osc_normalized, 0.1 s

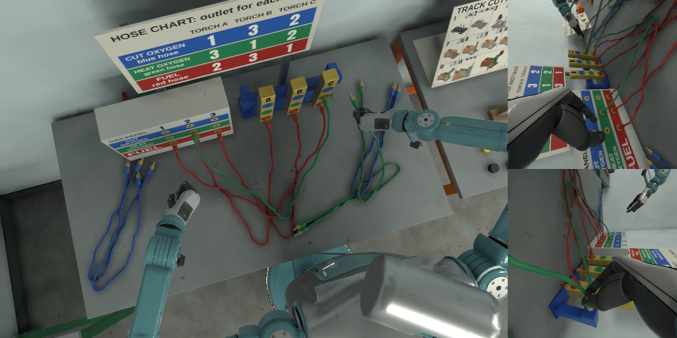R 558 -181 167, 69 0 -73, 2 100 3, 0, tips 14 37 126, 16 54 126, 6 45 63. L 448 402 255, 57 30 -77, -47 88 0, 10, tips 15 -29 124, 15 -64 126, 7 -43 74. Base. Camera 268 243 1274, 18 -5 -98, -27 -96 0

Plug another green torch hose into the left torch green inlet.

[-0.025, 0.133, 0.028, 0.000, 0.008, 0.003, 1.00, 0.000, 0.000, 0.000, 0.000, 0.000, 0.000, 0.000, 0.000, 0.000, 0.000, 0.000, 0.000, 0.000, 0.000, 0.000, 0.79, 0.000, 0.000, 0.000, 0.000, 0.000, 0.000, 0.000, 0.000, 0.000, 0.000, 0.000, 0.000]
